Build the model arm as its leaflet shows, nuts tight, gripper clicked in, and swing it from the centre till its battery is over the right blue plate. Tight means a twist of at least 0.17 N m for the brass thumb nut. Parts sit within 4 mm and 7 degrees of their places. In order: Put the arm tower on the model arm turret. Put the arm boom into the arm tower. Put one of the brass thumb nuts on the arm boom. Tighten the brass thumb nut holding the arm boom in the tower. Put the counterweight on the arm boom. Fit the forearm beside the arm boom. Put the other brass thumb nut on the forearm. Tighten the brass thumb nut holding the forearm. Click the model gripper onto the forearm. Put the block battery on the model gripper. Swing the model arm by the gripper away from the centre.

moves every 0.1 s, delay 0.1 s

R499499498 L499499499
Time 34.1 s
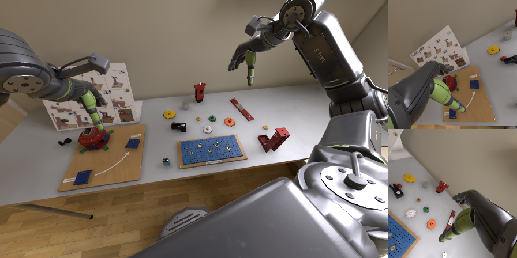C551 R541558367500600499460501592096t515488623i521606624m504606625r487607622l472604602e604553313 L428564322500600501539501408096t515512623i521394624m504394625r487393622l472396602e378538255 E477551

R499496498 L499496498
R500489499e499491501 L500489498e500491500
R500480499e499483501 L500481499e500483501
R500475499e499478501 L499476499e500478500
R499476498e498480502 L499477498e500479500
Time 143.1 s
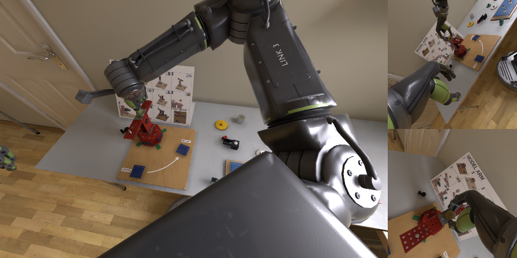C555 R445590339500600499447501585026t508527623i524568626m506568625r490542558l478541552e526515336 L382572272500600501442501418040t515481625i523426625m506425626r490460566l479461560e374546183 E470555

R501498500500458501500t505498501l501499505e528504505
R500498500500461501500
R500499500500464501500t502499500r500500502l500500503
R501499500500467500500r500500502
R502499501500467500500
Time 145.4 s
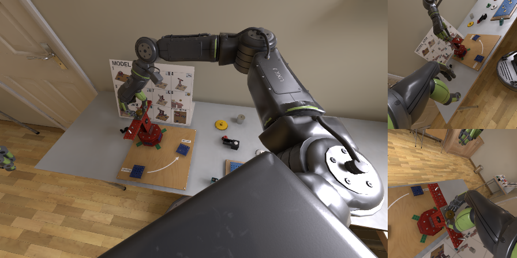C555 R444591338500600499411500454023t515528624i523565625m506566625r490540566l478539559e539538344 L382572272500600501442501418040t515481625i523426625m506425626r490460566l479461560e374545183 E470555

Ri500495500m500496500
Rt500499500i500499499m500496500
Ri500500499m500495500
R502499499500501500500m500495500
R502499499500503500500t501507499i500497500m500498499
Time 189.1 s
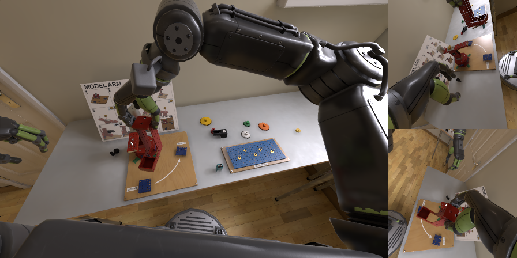C550 R463558306500600496400501510034t515521624i524570625m507570625r490542556l478541551e565527308 L386574295500600501428500431040t515481625i523426625m506425626r490460566l479461560e373544208 E505550

R453531491500479501500e452499498
R472546495501487501500e471506499
R489554499501494501500e488519503
R499551501e497527505
R502541500e499526504
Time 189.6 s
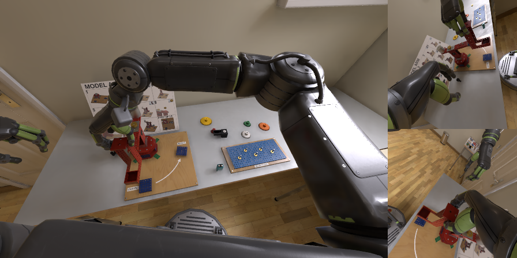C550 R446579303501600496402501482034t517520624i523570625m506569625r490543556l478542551e544531309 L387574295500600501428500431040t515481625i523426625m506425626r490460566l479461560e373544208 E505550

R502529500t501526493m500489496
R501518500
R501509499
hold
hold
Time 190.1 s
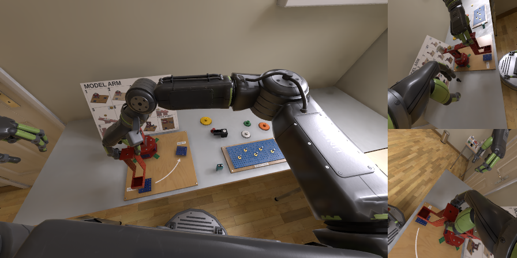C550 R445591303501600496402500482034t516520624i523570625m506569625r490543556l478542551e544539311 L387573294500600501428500431040t515481625i523426625m506425626r490460566l479461560e373543208 E505550

hold
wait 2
Rt500526493
R502498499
hold
hold
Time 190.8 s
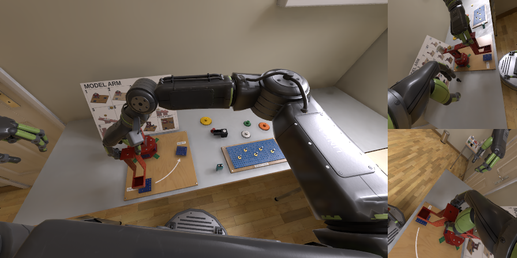C550 R446590303501600496402500482034t515520624i523570625m506570625r490543556l478542551e544539311 L387573294500600501428500431040t515481625i523426625m506425626r490460566l479461560e373543208 E505550

hold
R499501505499499500500
R497502511498498500500
R496501515
R497500517
R497500518
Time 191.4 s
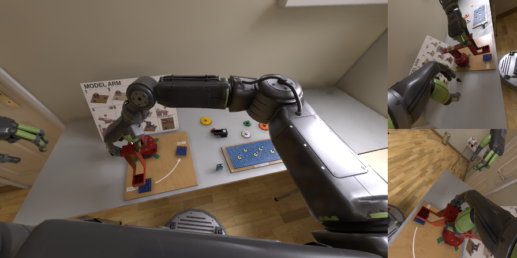C550 R444591307501600494402500480034t515520624i524570625m506570625r490543556l478542551e542542311 L387573294500600501428500431040t515481625i523426625m506425626r490460566l479461560e373543208 E505550

R497500518
R497499516
R498499513
R500499507
R501499502
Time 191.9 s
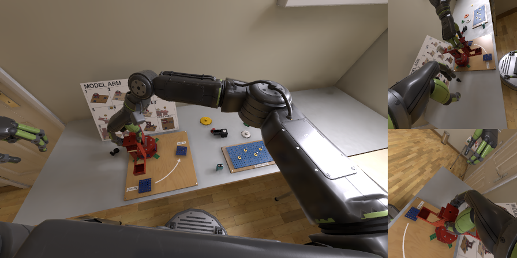C550 R442592317501600494402500480034t515520624i524570625m506570625r490543556l478542551e539545310 L387573294500600501428500431040t515481625i523426625m506425626r490460566l479461560e373543208 E505550

hold
hold
R500501499499499500500
R500502500498499499500
hold
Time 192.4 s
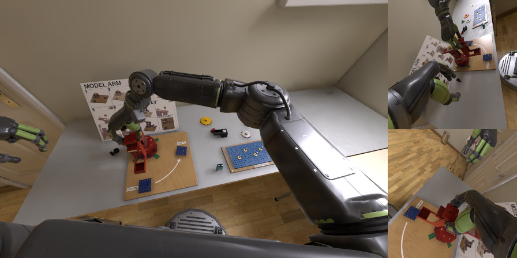C550 R442592318501600493402500480034t515520624i524570625m506570625r490543556l478542551e538546310 L387573294500600501428500431040t515481625i523426625m506425626r490460566l479461560e373543208 E505550

hold
R501499499
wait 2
R501501499501501501500
R501504499e501499500
R502505499501501501500
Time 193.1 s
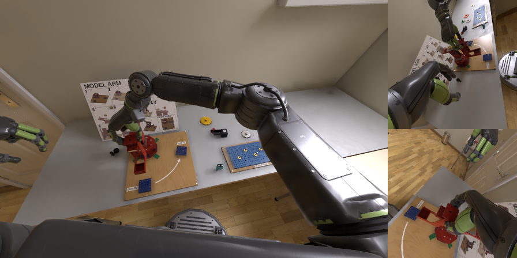C550 R442593318502600493402500480034t515520624i524570625m506570625r490543556l478542551e537546310 L387573294500600501428500431040t515481625i523426625m506425626r490460566l479461560e373543208 E505550

R502505499
R501503499
hold
R501499499
hold
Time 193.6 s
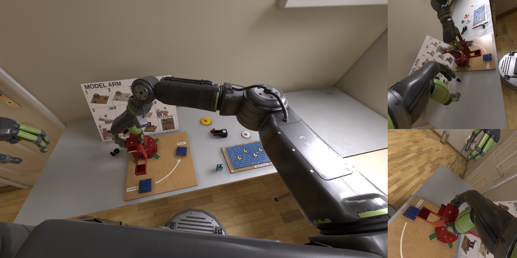C550 R442596318501600493402499481034t515520624i524570625m506570625r490543556l478542551e538548310 L387574294500600501428500431040t515481625i523426625m506425626r490460566l479461560e373543208 E505550

hold
R501501499
R501504499
R501506499
R501505499
hold
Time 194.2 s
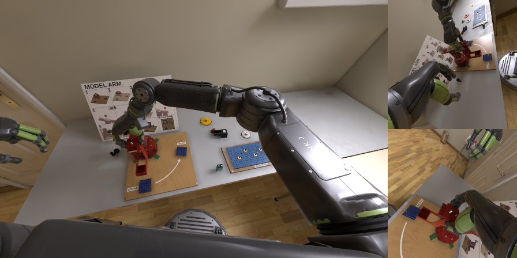C550 R442598318501600494402500481034t515520624i524570625m506570625r490543556l478542551e538549310 L387574294500600501428500431040t515481625i523426625m506425626r490460566l479461560e373543208 E505550

R501500499
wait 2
Rt501513497i499493498m500494498
Rt499500500i500499500m500499500
Rt500498500i500502500m500502500
Rt500496500i500504500m500504500
Rt500492500i500512500m500511500r500499502l500499501
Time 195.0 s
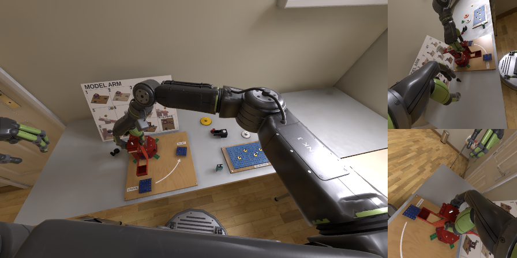C550 R442599318501600494402500481038t515518624i524571626m507571625r490543556l478542551e538549310 L387574295500600501428500431040t515481625i523426625m506425626r490460566l479461560e373543208 E505550

Rt500492500r500496503l500500503
Rt500497500i500506500r500499505l500499504
Rr500499504
Rr500501505l501498505
Rr500499505l501498503
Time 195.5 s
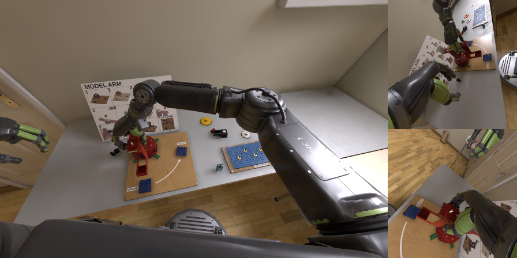C550 R442599318501600494402500481055t515511624i524581626m507582625r490541560l478541555e538549310 L387574294500600501428500431040t515481625i523426625m506425626r490460566l479461560e373543208 E505550

Rl501499503
Rr500500502
Rr500500501l500500501
R501490499l500500501
R502475499
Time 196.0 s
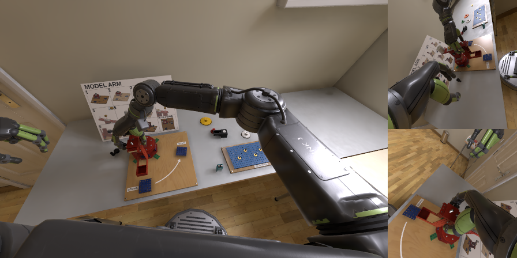C550 R442599318501600493402500481054t515512624i524581626m507582625r490540566l479539559e538549310 L387574294500600501428500431040t515481625i523426625m506425626r490460566l479461560e373543208 E505550

R510461501500502500500e506477501
R523453504500507500500e521469502
R539462508500512500500e540472502
R555483512501517500500e555483501
R564502515500520500500e562491497
